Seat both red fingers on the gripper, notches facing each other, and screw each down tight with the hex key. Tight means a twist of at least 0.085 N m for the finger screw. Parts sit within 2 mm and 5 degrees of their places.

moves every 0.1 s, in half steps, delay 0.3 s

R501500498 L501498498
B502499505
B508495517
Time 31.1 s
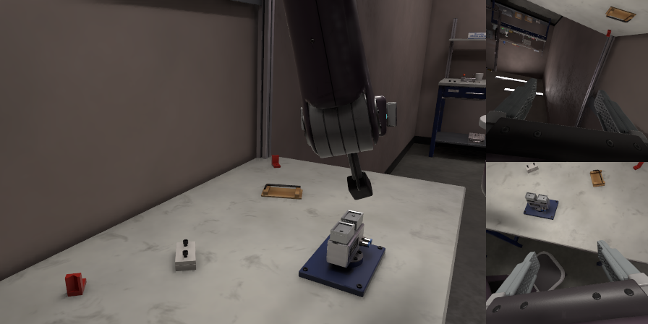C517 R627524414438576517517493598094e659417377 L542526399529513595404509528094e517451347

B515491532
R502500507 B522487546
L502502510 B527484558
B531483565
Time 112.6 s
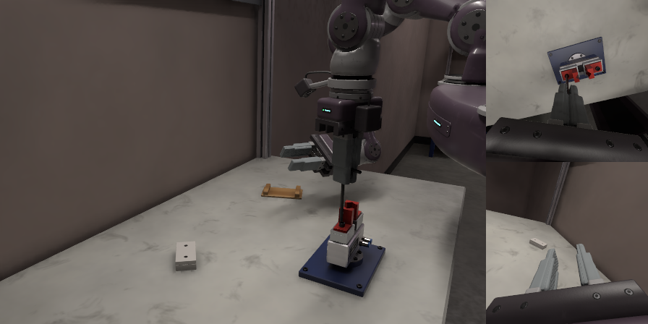C517 R525561455411496454462449577032e566497493 L541553395500600501583500556004e555428383

hold
L504504496
L502508498500508500500
L500506500500548500500
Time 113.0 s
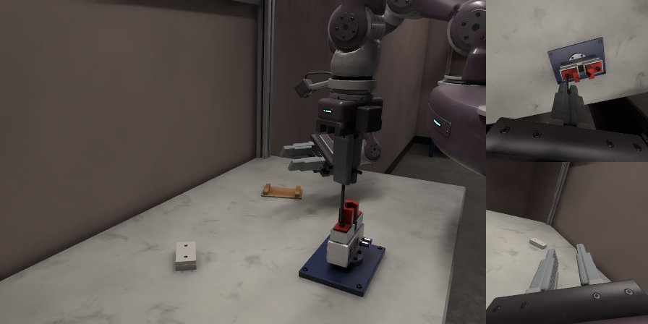C517 R525561455411496454462449577032e566497493 L541553395500600500582500557004e555428383

L500502500500592500500
L500502500502610500500
L500504500502614500500
L500504500502616500500
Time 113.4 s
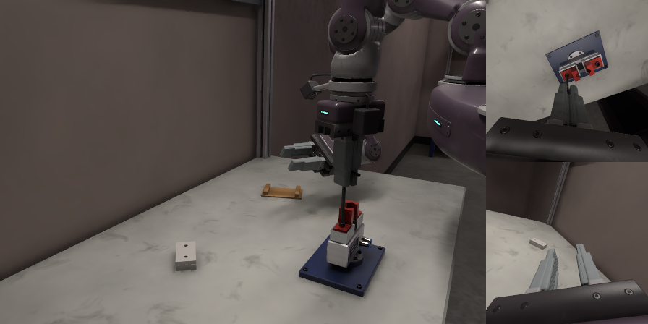C517 R525561455411496454462449577032e566497493 L541554395500600500594500534004e554429384

L500504500502616500500
L500504500502614500500
L500504500502614500500
L500502500502616500500
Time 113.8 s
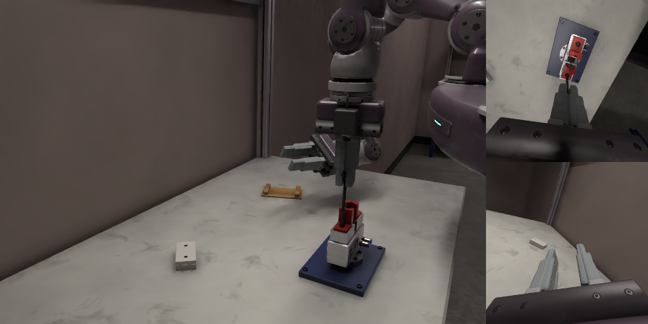C517 R525561455411496454462449577032e566497493 L541554395500600500587500450004e554429384

L500502500500616500500
L500500500500614500500
L500500500502614500500
L500500498502614500500
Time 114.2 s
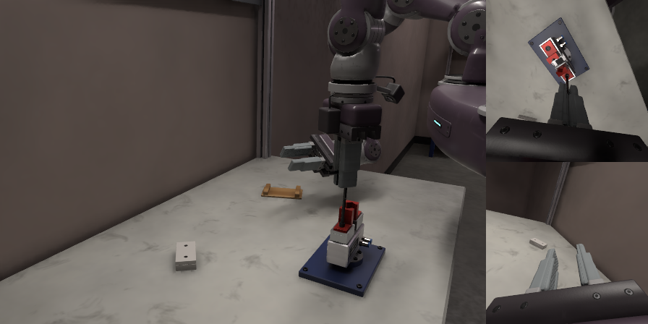C517 R525561455411496454462449577032e566497493 L541554395500600500517500401004e554429384

L500498498502614500500
L500498500502614500500
L500498500502614500500
L502498500502614502500
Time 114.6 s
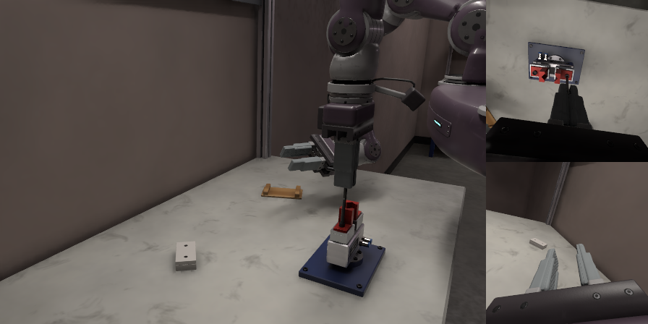C517 R525561455411496454462449577032e566497493 L541554395500600500444500417004e553429384

L502500500502614502500
L500500500502614500500
L500498498502614500500
L500498498502614500500
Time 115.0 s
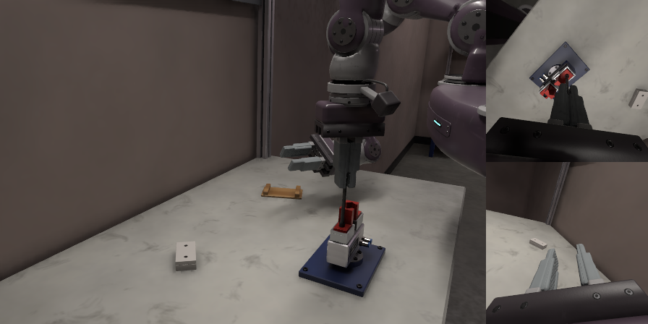C517 R525561455411496454462449577032e566497493 L541554395500600500400500501004e554429384

L502500500502614500500
L502500498502614500500
L500500498502614500500
L500498498502614500500
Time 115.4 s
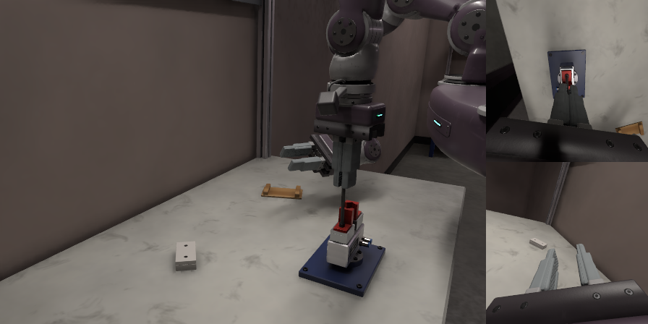C517 R525561455411496454462449577032e566497493 L541554395501600500429501570004e553429385

L500498498502606502500
L500498498502566502500
hold
hold
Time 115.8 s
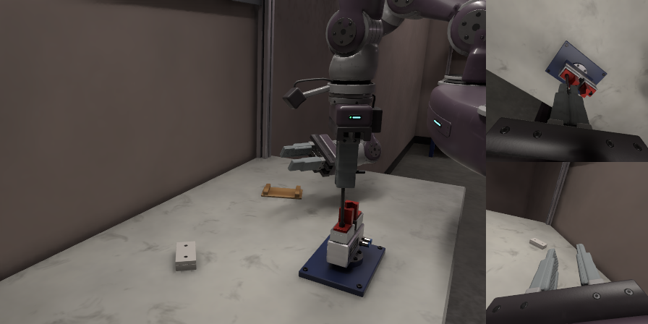C517 R525561455411496454462449577032e566497493 L541554395501600500518500598004e553429385

hold
L500492500
L500484500500492502500
L500486500502452502500
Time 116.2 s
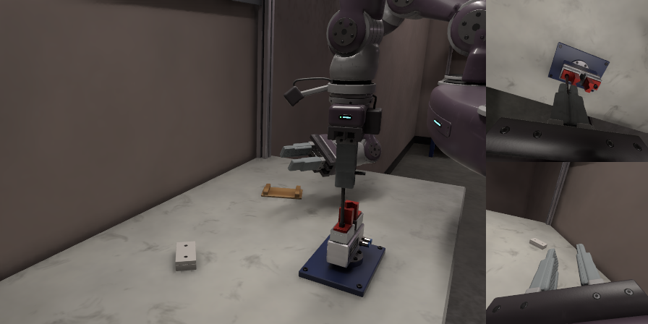C517 R525561455411496454462449577032e566497493 L541554395501600500537500593004e553429385

L502494498500408500500
L504498496498390500500
L502498496498388500500
L502498498500386500500
